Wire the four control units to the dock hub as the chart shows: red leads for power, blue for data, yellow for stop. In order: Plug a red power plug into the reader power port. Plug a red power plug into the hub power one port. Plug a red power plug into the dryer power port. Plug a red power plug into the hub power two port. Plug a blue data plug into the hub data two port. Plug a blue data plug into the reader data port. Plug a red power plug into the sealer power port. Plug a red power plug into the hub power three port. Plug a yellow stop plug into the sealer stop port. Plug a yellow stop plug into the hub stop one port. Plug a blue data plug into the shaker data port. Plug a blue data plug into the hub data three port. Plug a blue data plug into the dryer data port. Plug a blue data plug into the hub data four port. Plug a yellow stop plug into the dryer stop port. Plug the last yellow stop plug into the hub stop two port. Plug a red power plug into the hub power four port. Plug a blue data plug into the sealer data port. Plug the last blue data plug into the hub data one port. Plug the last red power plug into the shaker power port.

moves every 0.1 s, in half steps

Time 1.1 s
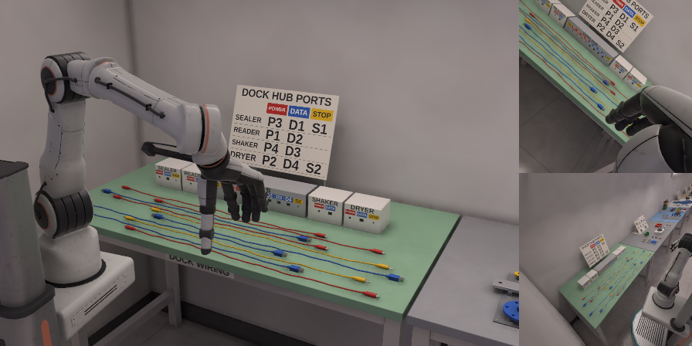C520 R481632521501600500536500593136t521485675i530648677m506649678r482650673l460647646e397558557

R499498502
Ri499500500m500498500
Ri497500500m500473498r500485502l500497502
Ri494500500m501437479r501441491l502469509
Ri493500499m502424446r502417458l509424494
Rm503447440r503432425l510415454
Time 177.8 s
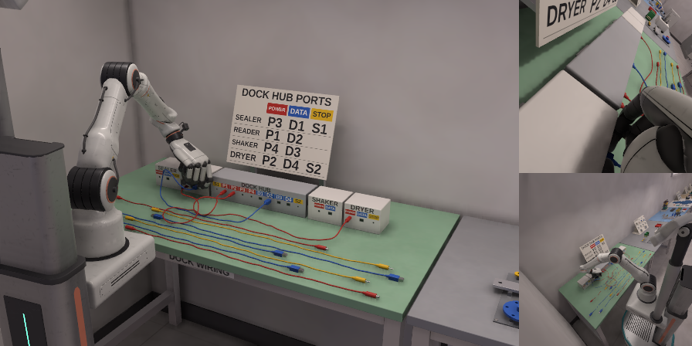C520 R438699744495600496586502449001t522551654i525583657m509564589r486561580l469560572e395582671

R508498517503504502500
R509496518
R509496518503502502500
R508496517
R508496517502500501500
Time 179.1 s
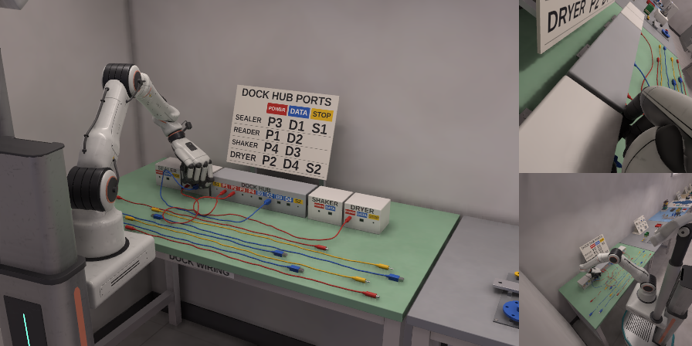C520 R439699746494600499584504446000t518552654i525583657m509564589r486561580l469560572e396583672

R499498497
R499498494
R499498494499500502500
hold
hold
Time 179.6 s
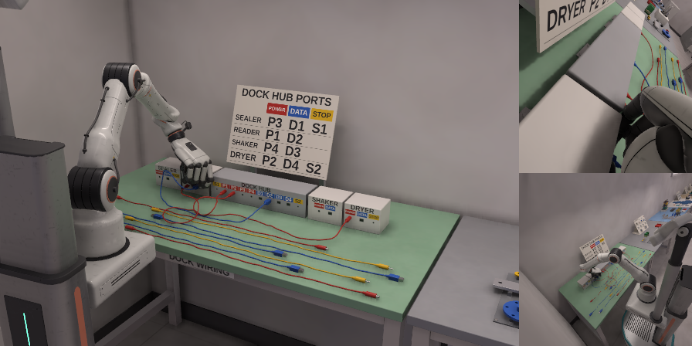C520 R438699746494600498584505446000t520552654i525583657m509564589r486561580l469560572e396582671

hold
Rt506518491i504482490
Rt502506497i501493497
Rt499499500i499500500
Rt499498500i498502500
Rt500498500i499503500
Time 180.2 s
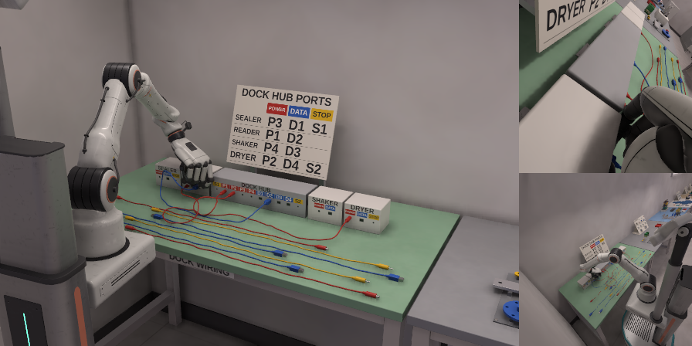C520 R438699746493600498584505446003t519550654i525584657m509564589r486561580l469560572e396582671

Rt501498500i500503500
Rt501497500i500503500
Rt500497500
Rt500497500
Rt500497500
R499500497
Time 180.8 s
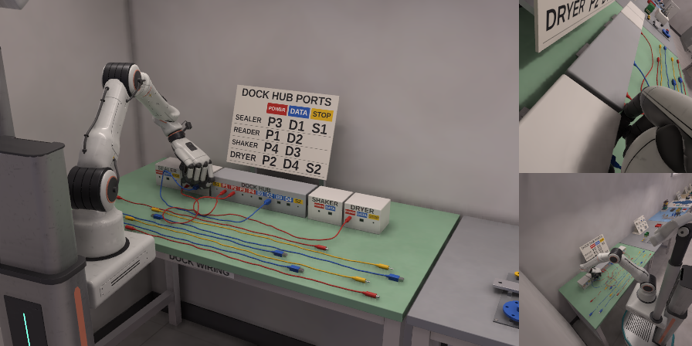C520 R438699746493600498584505446008t520546654i525588657m509564589r486561580l469560572e396582671

R499500494
R496498492
R491498484
R487498479501500498500t499499501
R488494478506500494500r501500500l499500500
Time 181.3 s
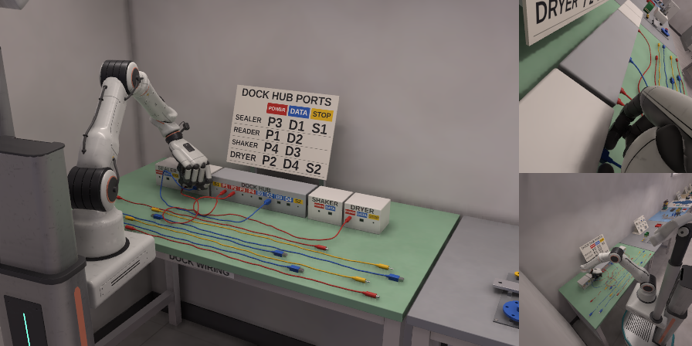C520 R436699743494600499584505446010t520545654i525588657m509564589r486561580l469560572e395580669

R488492478511498491500t501501501m500499502r501499502l500499502
R492488480519498486500t503501500m500499508r500500505l499500504
R492488483525498481500t504501500i500500499m500497510r499498505l501498505
R494488484529496478500m500499510r500495506l502497508
R496488485529496478500m500500508r500497506
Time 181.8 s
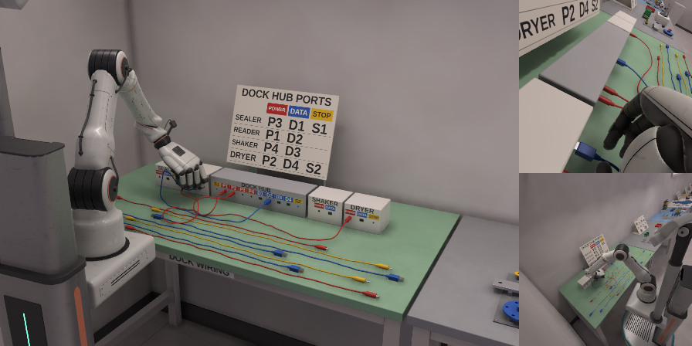C520 R435696739509597521586502450008t523545654i525588656m509561601r486557587l469556580e390571659

R497490486528498480500t501500500m500500503r500498505l500500502
R496492488524498482500m500500503l500500502
R497494491518498488500r500500503
R497494493510500492500l501499503
R501496496505500496500r500501502
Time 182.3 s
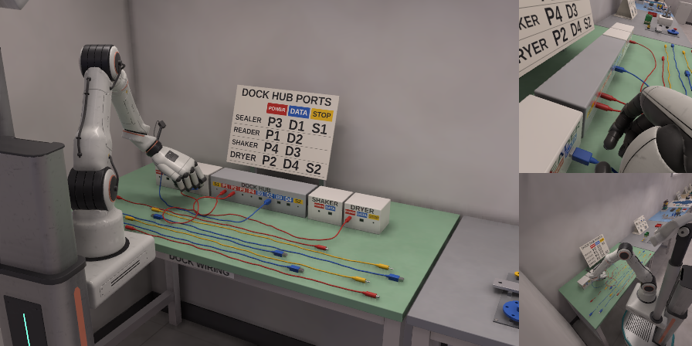C520 R435694738520591537587501451008t524545655i525588656m509561605r486556592l469556584e387567652

hold
hold
hold
R501502498t500505500i500495500
R502508501
R503512502i500495500
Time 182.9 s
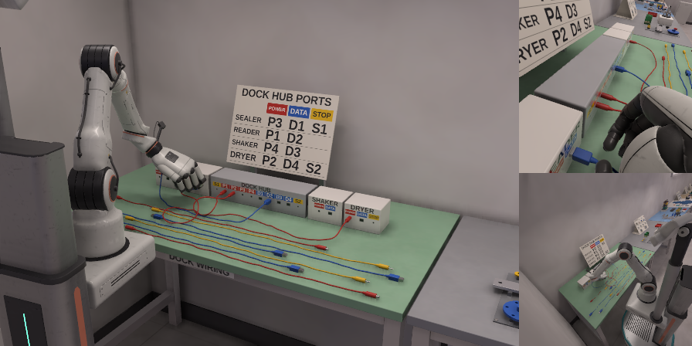C520 R435695739520591537587500451002t524549655i525584657m509561605r486557593l470556585e387567653

R503514502t500498500i500499500
R503512502t501504498i501494498m500501499r499500499l500500499
R503508502t501500500i500499500m500501501r499500501l501500500
R504504505t501504499i501496499m499500500r499500500
R506502506t501510496i502491495m500500496r500501497l500500497
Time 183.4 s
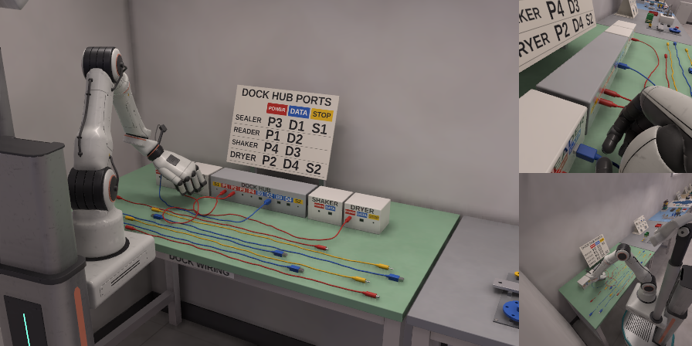C520 R436698740520591537587500451000t525551654i526581656m509562605r486557593l470556584e387569656

R507500507t500501500i500499500m499500500r501500500l500499500
R507498507t499497502i499504502m500500502r500500501l500500501
R507496512i498507504
R509498516t499496503i498507504
R512498518t500496503
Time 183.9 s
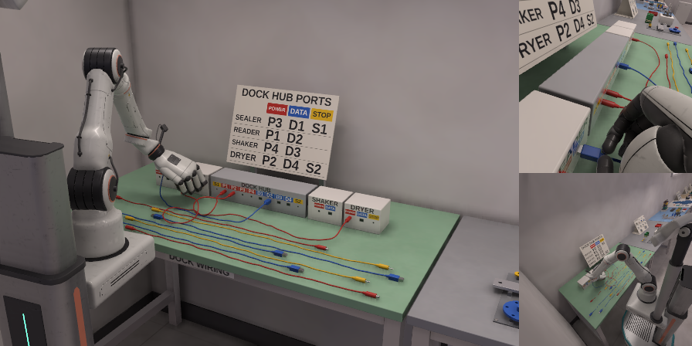C520 R436698741521591537587500451000t524553654i526579655m509562605r486557593l469556585e388569657

R511498519t500498501i499506504
R510498517t500500499
R508498513t500501499i498507505
R504500505500498500500
R499500497
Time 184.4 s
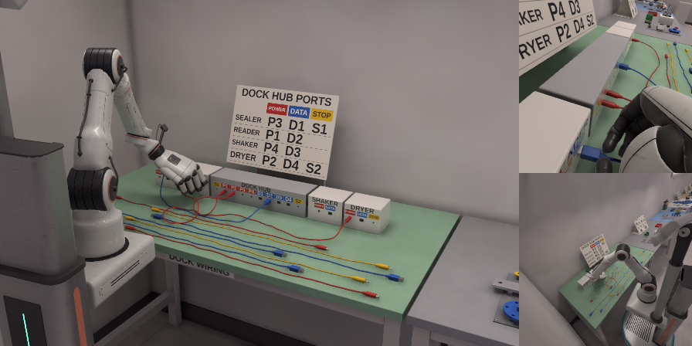C520 R437698742521590538587500451000t524551654i525584658m509562605r486557593l469556585e388569657

R497502491i500501501
R495500487i501497498
R497498491i501496497
hold
hold
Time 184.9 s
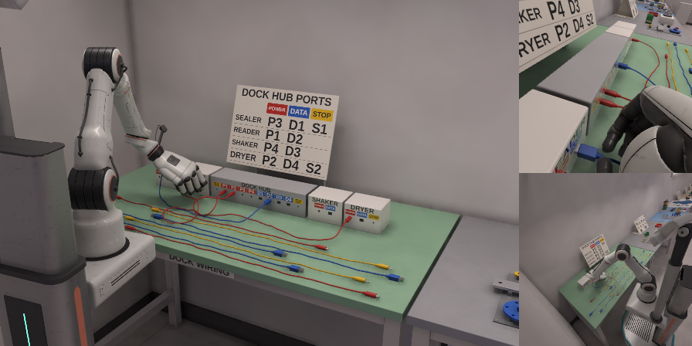C520 R436698740521590537587500451000t524552654i526583657m509562605r486557593l469556585e388569656

R501494496i500499500
R500492493
hold
R502498497
R503502499
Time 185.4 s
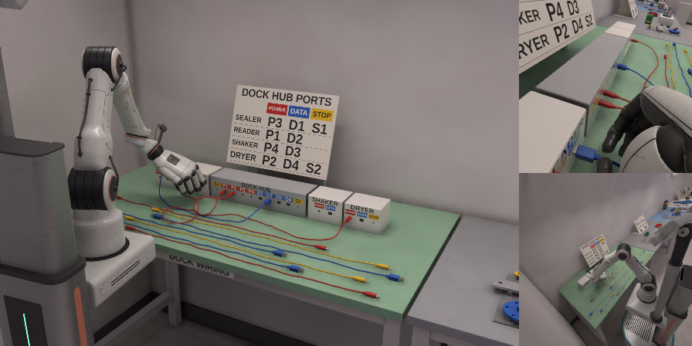C520 R436697739521590537587500451000t524552654i526582657m509562605r486557593l469556585e387568655

R505504503
R506504506
R506500509
R505498511
R505498513
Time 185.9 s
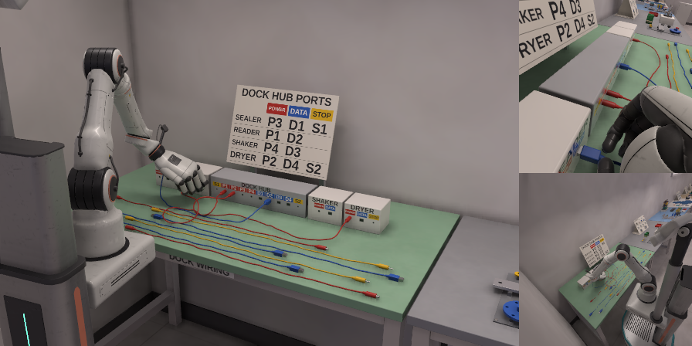C520 R437698741521591537587500451000t521552654i526582657m509562605r486557593l469556585e388569657

R507498514t504499501
R508496513
Rt508499502
R504498508t509500502
R499500497t509501502
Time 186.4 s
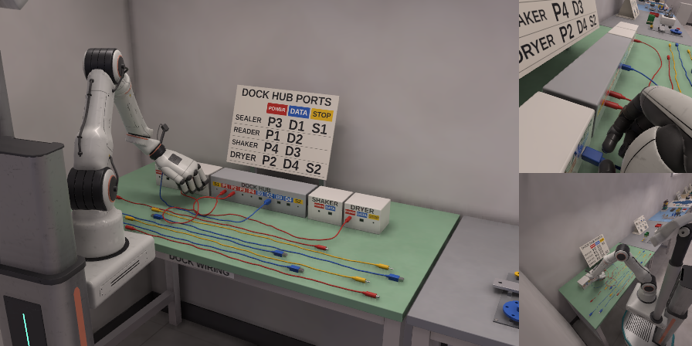C520 R437698742521591537587500451000t520550654i526582657m509562605r486557593l469556585e388570657

R495498489t510501502
R496498488t508501501
R495498489
R497498493t503502500
Rt500501499
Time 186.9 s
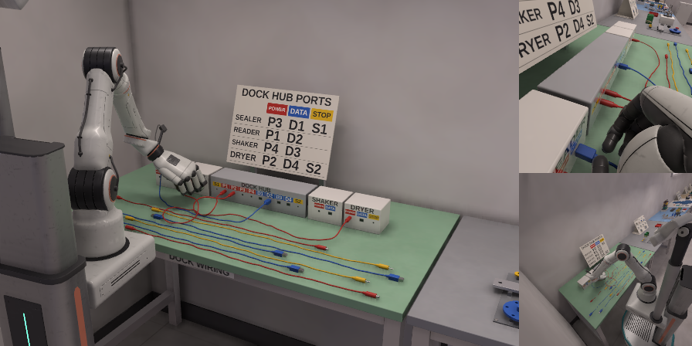C520 R436698740521590537587500451000t530552656i526582657m509562605r486557593l469556585e387569656

Rt496500499
Rt495500499
hold
Rt498500500
Rt498500500
R499496497
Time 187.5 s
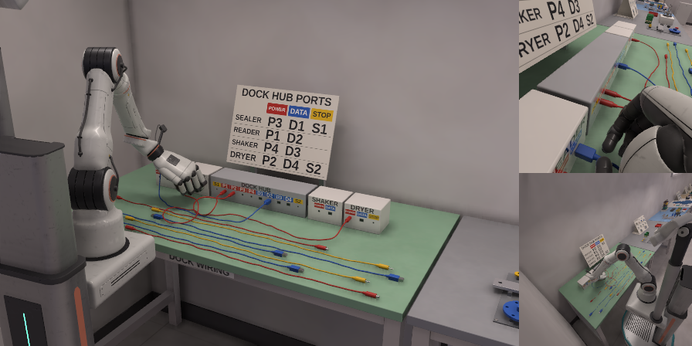C520 R436698740521591537587500451000t525552655i526582657m509562605r486557593l469556585e387569656

R499494497
R498494499
hold
R501500503
R502504504
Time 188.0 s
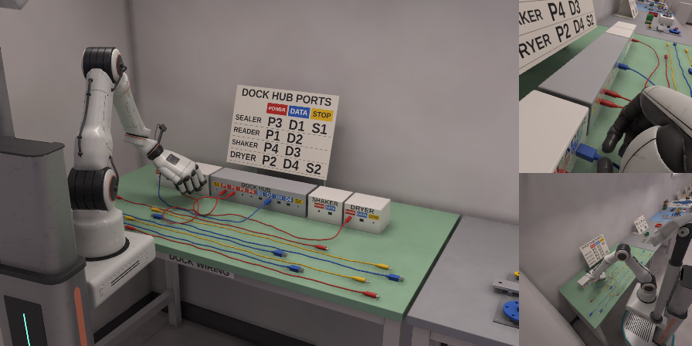C520 R436698741521591537587500451000t524552655i526582657m509562605r486557593l469556585e387569656

R504504505t501500500
R508502506
R510500507
R510498507
R509496508t502500500
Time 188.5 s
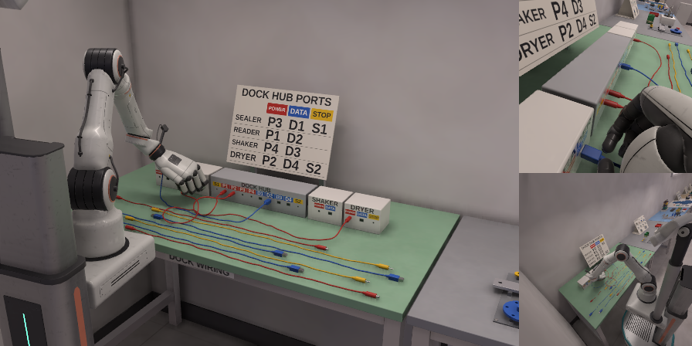C520 R437698742521591537587500451000t521551654i526582657m509562605r486557593l469556585e388570657

R509496511
Rt505501500
R503498502
R499498494t508502501
R496498488t508502501
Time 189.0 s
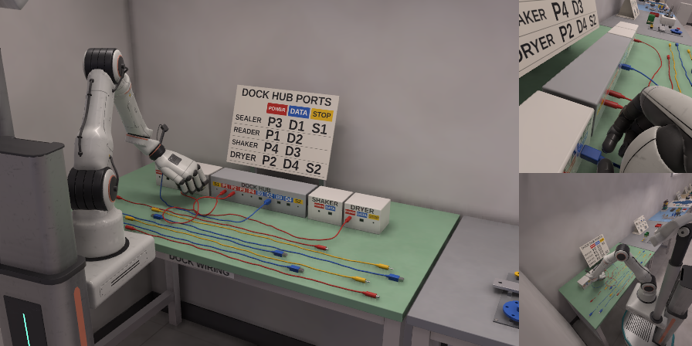C520 R437698742521591537587500452000t523551655i526582657m509562605r486557593l469556585e388570657

R496498485t507502500
R495498487
Rt501501500
Rt497500500
Rt496499500
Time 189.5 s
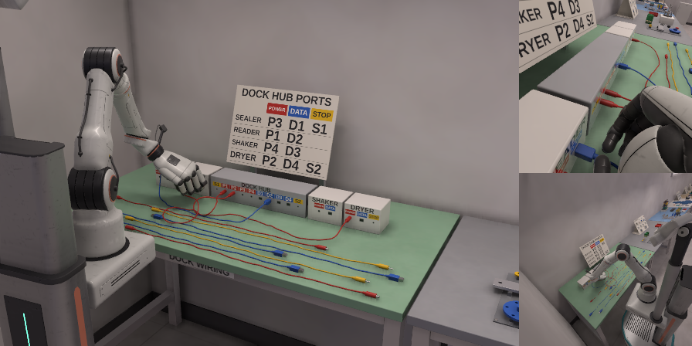C520 R436698740521590537587500451000t527553655i526582657m509562605r486557593l469556585e387569656

hold
hold
hold
Rt499495500i499505500
Rt499494500
hold
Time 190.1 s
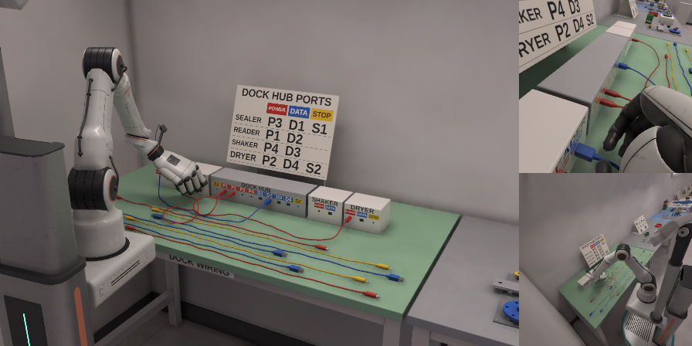C520 R436698740521591537587500451006t524547655i525586657m509562605r486557593l469556585e387569656

hold
Ri500501500
hold
R501498496
R498498492
R495496487
R491496482
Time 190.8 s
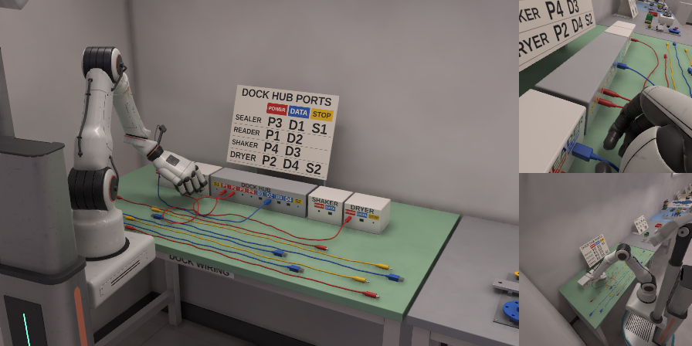C520 R436698739521591537587500451008t524546655i525587657m509562605r486557593l469556585e387568655

R486492474
R482482466
R476468460
R473460458499496502500
R467460463496490502500
